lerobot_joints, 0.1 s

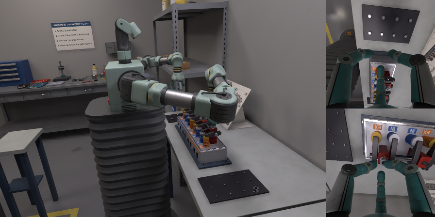R joints 80 40 -73 120 -139 129 146, 427 -171 200, 1 0 -100, 42 91 0, 18, tips 0 -17 145, 16 8 145, -14 10 146. L joints 90 72 -82 124 -126 119 47, 378 358 221, 0 0 -100, 82 57 0, 38, tips 0 27 147, 24 -14 147, -23 -13 147. Torso joints 457. Base. Camera 34 -1056 625, 15 93 -34, 98 -18 -6
{"right_j1.pos": 79.8, "right_j2.pos": 40.3, "right_j3.pos": -73.2, "right_j4.pos": 119.5, "right_j5.pos": -138.6, "right_j6.pos": 128.7, "right_j7.pos": 146.5, "right_grip.pos": 13, "right_thumb_x.pos": 0.0, "right_thumb_y.pos": -16.8, "right_thumb_z.pos": 145.4, "right_index_x.pos": 15.6, "right_index_y.pos": 8.5, "right_index_z.pos": 145.3, "right_middle_x.pos": -14.1, "right_middle_y.pos": 9.7, "right_middle_z.pos": 145.5, "left_j1.pos": 90.1, "left_j2.pos": 72.5, "left_j3.pos": -82.3, "left_j4.pos": 124.1, "left_j5.pos": -125.9, "left_j6.pos": 118.7, "left_j7.pos": 46.6, "left_grip.pos": 27, "left_thumb_x.pos": 0.0, "left_thumb_y.pos": 27.2, "left_thumb_z.pos": 146.7, "left_index_x.pos": 23.8, "left_index_y.pos": -13.5, "left_index_z.pos": 146.8, "left_middle_x.pos": -23.4, "left_middle_y.pos": -13.3, "left_middle_z.pos": 146.7, "t1.pos": 457.2, "forward.pos": 0.0, "left.pos": 0.0, "turn_left.pos": 0.0}

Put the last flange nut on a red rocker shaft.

{"right_j1.pos": 81.8, "right_j2.pos": 45.9, "right_j3.pos": -74.8, "right_j4.pos": 118.7, "right_j5.pos": -135.4, "right_j6.pos": 125.7, "right_j7.pos": 133.0, "right_grip.pos": 22, "right_thumb_x.pos": 0.0, "right_thumb_y.pos": -23.4, "right_thumb_z.pos": 145.8, "right_index_x.pos": 20.2, "right_index_y.pos": 12.0, "right_index_z.pos": 145.9, "right_middle_x.pos": -20.1, "right_middle_y.pos": 12.7, "right_middle_z.pos": 146.5, "left_j1.pos": 90.1, "left_j2.pos": 72.5, "left_j3.pos": -82.3, "left_j4.pos": 124.3, "left_j5.pos": -125.9, "left_j6.pos": 118.7, "left_j7.pos": 46.8, "left_grip.pos": 27, "left_thumb_x.pos": 0.0, "left_thumb_y.pos": 27.2, "left_thumb_z.pos": 146.8, "left_index_x.pos": 24.1, "left_index_y.pos": -13.6, "left_index_z.pos": 146.9, "left_middle_x.pos": -23.1, "left_middle_y.pos": -12.8, "left_middle_z.pos": 146.2, "t1.pos": 457.2, "forward.pos": -0.1, "left.pos": 0.0, "turn_left.pos": 0.0}
